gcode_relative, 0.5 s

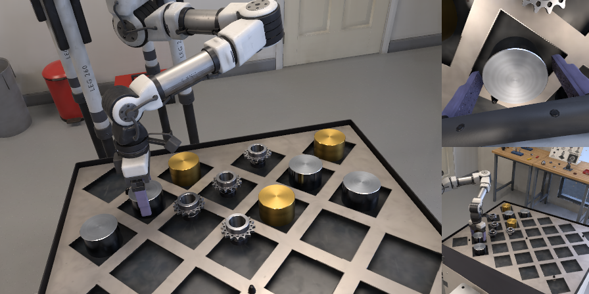R 614 -200 38, 11 -5 -99, 90 -42 12, 93. Base. Camera 1230 -342 676, -66 37 -65, 55 83 -8

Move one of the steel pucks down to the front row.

G91 G1 X0.4 Y-0.3 Z-7.0 A0.0 B0.0 C0.0 S53.4
